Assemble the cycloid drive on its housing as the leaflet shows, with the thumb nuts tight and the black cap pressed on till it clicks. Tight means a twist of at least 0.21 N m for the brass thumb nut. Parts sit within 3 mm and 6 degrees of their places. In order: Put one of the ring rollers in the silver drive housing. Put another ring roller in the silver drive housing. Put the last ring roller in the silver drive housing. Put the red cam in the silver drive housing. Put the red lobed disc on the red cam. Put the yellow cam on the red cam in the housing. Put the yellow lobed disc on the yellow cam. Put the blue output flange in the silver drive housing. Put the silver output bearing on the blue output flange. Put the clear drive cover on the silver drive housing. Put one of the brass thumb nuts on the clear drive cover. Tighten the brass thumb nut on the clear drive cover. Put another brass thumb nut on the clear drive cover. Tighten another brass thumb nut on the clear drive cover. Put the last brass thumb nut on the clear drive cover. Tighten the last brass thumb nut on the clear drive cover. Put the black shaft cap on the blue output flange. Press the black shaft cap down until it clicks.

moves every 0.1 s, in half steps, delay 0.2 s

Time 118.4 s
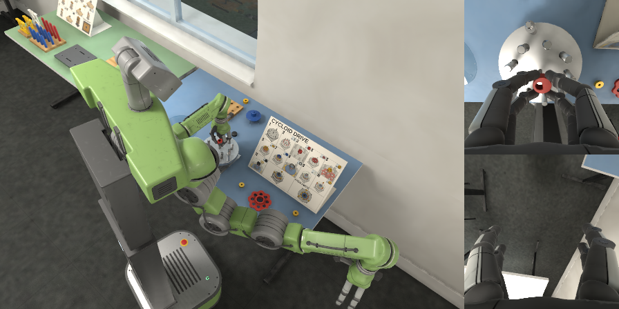C552 R600781344500600501545499589126t518426647i518574647m482574647r482426647e530744372 L492835537500600500577500436007t519512646i518489645m482489646r482513645e433778490

L497500500500510500500i502505498m501504499r502496499
L497502500500516500500i502505498m501505499r502496499
L497504500500518500500i502505498m501505498r502496499
L497508500500516500500i502504499m501504499r502497499
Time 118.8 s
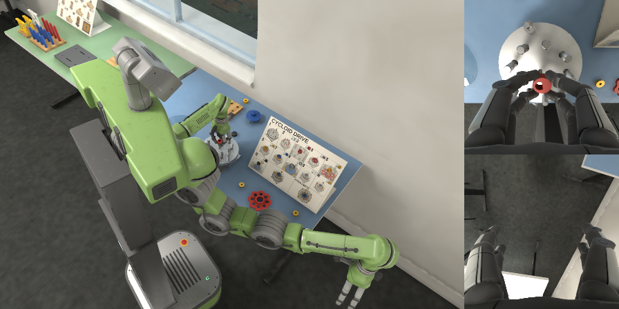C552 R600781344500600501545499589126t518426647i518574647m482574647r482426647e530744372 L492835537500600501572500431007t518512646i518489645m482489646r482513645e433777490

L500516500i502503499m501503499r502497499
L500520500t500498499i502503499m501502499r502498499
L499512502i502503499m501502499r502498499
Li502502499m501502499r502498499
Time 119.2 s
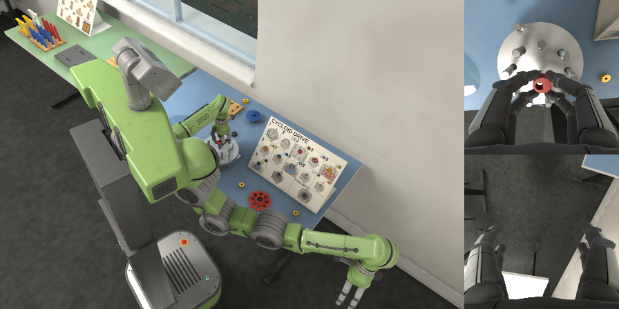C552 R600781344500600501545499589126t518426647i518574647m482574647r482426647e530744372 L492838537500600500567500426007t518513646i518489646m482489646r482513646e434778490

Li502503499m501503499r502498499
Lt499497499i502504498m501504498r502497498
L497504500i502505498m501504498r502496498
L496518502501502498500i502505498m501504498r502496499
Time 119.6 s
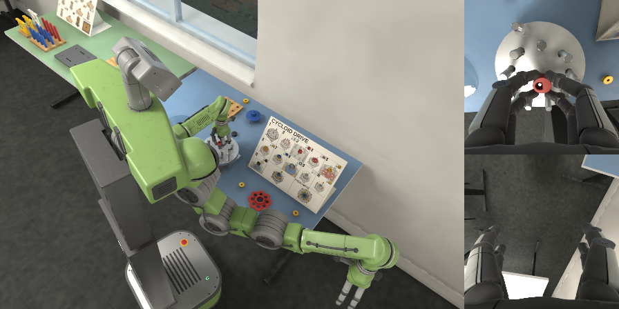C552 R600781344500600501545499589126t518426647i518574647m482574647r482426647e530744372 L492839537500600501567500426007t519513646i518489646m482488646r482513645e434778490

L496528502t500496499i502506498m501505498r502495499
L496532502t500495498i502506497m501506498r502494498
L497528500i502505498m501505498r502494498
L497520500t499496498i502504498m501504498r502495498
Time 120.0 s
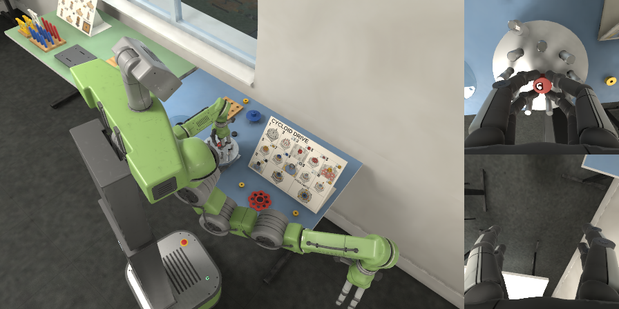C552 R600781344500600501545499589126t518426647i518574647m482574647r482426647e530744372 L492844537500600501567500425006t518512646i518490645m482489646r482513645e433780489

L499510502t499497499i502504499m501504499r502495499
Li502504499m501504499r502495499
Lt500496499i502506498m501506499r502494498
Li502505498m501505498r502495498
